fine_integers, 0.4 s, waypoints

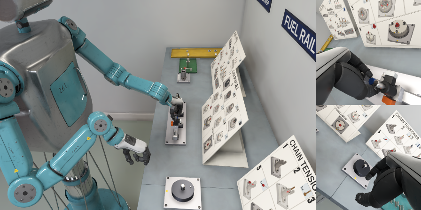R 400 -171 1022, 0 0 -100, 100 0 0, 22, tips 15 21 124, 15 73 125, 6 43 74. L 517 208 938, 0 0 -100, -57 -82 0, 11, tips 15 -29 125, 16 -65 125, 6 -43 74. Base. Camera 579 -750 1704, -13 80 -58, 99 12 -6
40030,-17123,102214,22193,22220,18,2157,1512,2141,12422,1550,7283,12519,609,4311,7444,51676,20764,93845,29957,-9325,34,1054,1536,-2858,12456,1581,-6524,12516,644,-4300,7363,0,0,0

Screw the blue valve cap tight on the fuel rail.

40005,-17086,102222,22192,22221,19,2173,1535,2167,12428,1542,7264,12514,607,4322,7466,51627,20752,93723,29968,-9338,-74,560,1536,-3458,12456,1581,-6124,12516,641,-4391,7472,0,5,-1
